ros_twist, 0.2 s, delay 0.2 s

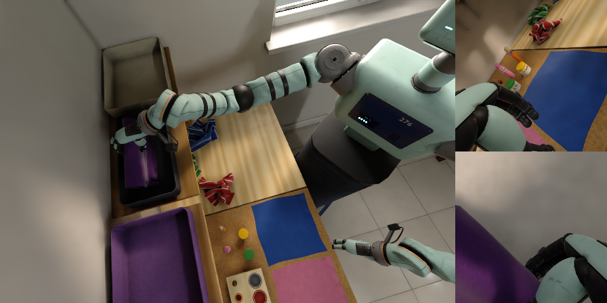R 686 -464 446, 37 -23 -90, 77 -46 44, 37, tips 12 5 104, 17 54 106, 3 54 106. L 389 185 153, 0 0 -100, -63 77 0, 34, tips 13 -16 105, 17 -63 105, 3 -63 105. Base. Camera 625 -75 955, -23 -33 -92, -71 70 -7

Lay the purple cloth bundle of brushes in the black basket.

right_twist: {linear: {x: -0.017, y: 0.011, z: -0.027}, angular: {x: 0.01, y: 0.04, z: 0.00}}
right_gripper: {position: 0.022}
right_thumb: {thumb_x: 0.000, thumb_y: 0.000, thumb_z: 0.000}
right_index: {index_x: 0.000, index_y: 0.000, index_z: 0.000}
right_middle: {middle_x: 0.000, middle_y: 0.000, middle_z: 0.000}
left_twist: {linear: {x: 0.000, y: 0.000, z: 0.000}, angular: {x: 0.00, y: 0.00, z: 0.00}}
left_gripper: {position: 0.034}
left_thumb: {thumb_x: 0.000, thumb_y: 0.000, thumb_z: 0.000}
left_index: {index_x: 0.000, index_y: 0.000, index_z: 0.000}
left_middle: {middle_x: 0.000, middle_y: 0.000, middle_z: 0.000}
cmd_vel: {linear: {x: 0.000, y: 0.000}, angular: {z: 0.00}}
